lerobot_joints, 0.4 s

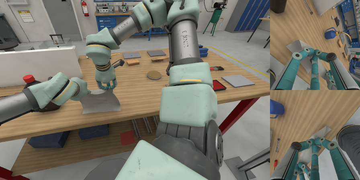R joints -30 130 23 124 -108 75 81, 434 -384 163, 21 -23 -95, -66 69 -31, 0, tips 0 -9 147, 8 2 146, -6 3 145. L joints 97 -12 -97 85 -146 64 51, 519 -299 166, 53 -55 -65, 45 -46 76, 0, tips 0 4 147, 9 -6 148, -5 -4 149. Torso joints 371. Camera 73 -74 534, 41 -64 -65, -84 -55 0
{"right_j1.pos": -29.8, "right_j2.pos": 130.3, "right_j3.pos": 22.6, "right_j4.pos": 123.8, "right_j5.pos": -107.7, "right_j6.pos": 75.0, "right_j7.pos": 80.8, "right_grip.pos": 0, "right_thumb_x.pos": 0.0, "right_thumb_y.pos": -8.6, "right_thumb_z.pos": 147.1, "right_index_x.pos": 8.3, "right_index_y.pos": 2.2, "right_index_z.pos": 146.2, "right_middle_x.pos": -6.3, "right_middle_y.pos": 2.9, "right_middle_z.pos": 145.4, "left_j1.pos": 97.2, "left_j2.pos": -12.0, "left_j3.pos": -97.0, "left_j4.pos": 85.2, "left_j5.pos": -145.6, "left_j6.pos": 64.4, "left_j7.pos": 50.7, "left_grip.pos": 0, "left_thumb_x.pos": 0.0, "left_thumb_y.pos": 4.0, "left_thumb_z.pos": 147.0, "left_index_x.pos": 8.6, "left_index_y.pos": -6.0, "left_index_z.pos": 148.1, "left_middle_x.pos": -5.4, "left_middle_y.pos": -3.8, "left_middle_z.pos": 148.5, "t1.pos": 370.5}

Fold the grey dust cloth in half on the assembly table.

{"right_j1.pos": -39.0, "right_j2.pos": 128.7, "right_j3.pos": 21.6, "right_j4.pos": 114.7, "right_j5.pos": -110.6, "right_j6.pos": 68.5, "right_j7.pos": 78.1, "right_grip.pos": 27, "right_thumb_x.pos": 0.0, "right_thumb_y.pos": 20.8, "right_thumb_z.pos": 125.9, "right_index_x.pos": -26.8, "right_index_y.pos": -14.9, "right_index_z.pos": 116.1, "right_middle_x.pos": 25.0, "right_middle_y.pos": -14.3, "right_middle_z.pos": 116.3, "left_j1.pos": 89.8, "left_j2.pos": -18.9, "left_j3.pos": -98.5, "left_j4.pos": 67.2, "left_j5.pos": -143.5, "left_j6.pos": 55.8, "left_j7.pos": 44.1, "left_grip.pos": 33, "left_thumb_x.pos": 0.0, "left_thumb_y.pos": -25.5, "left_thumb_z.pos": 124.8, "left_index_x.pos": -27.5, "left_index_y.pos": 16.5, "left_index_z.pos": 114.0, "left_middle_x.pos": 31.9, "left_middle_y.pos": 18.3, "left_middle_z.pos": 111.9, "t1.pos": 370.5}
